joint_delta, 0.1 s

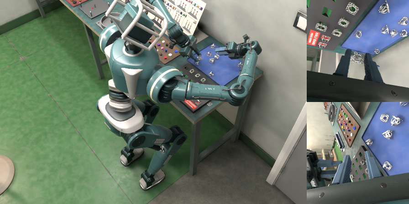R joints 84 49 -80 81 -37 80 -18, 481 -139 155, -25 82 -51, 59 -29 -75, 30. L joints 120 12 -102 120 -101 58 48, 369 -86 150, 42 -37 -83, 87 41 26, 28. Torso joints 266. Base. Camera -522 -972 1343, 34 52 -78, 79 -61 -7

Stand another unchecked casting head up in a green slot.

R539506476571375494452500 L507414514447646573399495 B500500500
